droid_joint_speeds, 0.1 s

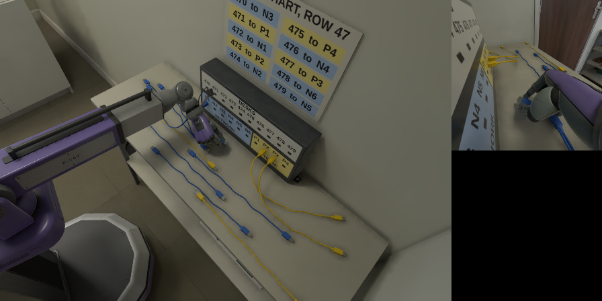R joints -11 85 130 -53 -85 147, 723 -48 43, 57 -29 -77, -45 -89 0, 0, tips 16 37 122, 16 63 122, 7 33 70, -8 29 64, -17 31 57. Torso joints 542. Base. Camera 379 -552 873, 33 46 -82, 85 -52 5

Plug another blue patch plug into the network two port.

[-0.21, 0.11, -0.114, 0.01, 0.37, -0.43, 1.00, 0.000, 0.020, -0.010, 0.010, -0.020, -0.010, 0.000, 0.000, 0.000, 0.000, 0.000, 0.000, 0.000, 0.000, 0.000, 0.000, 0.000, 0.000, 0.00]
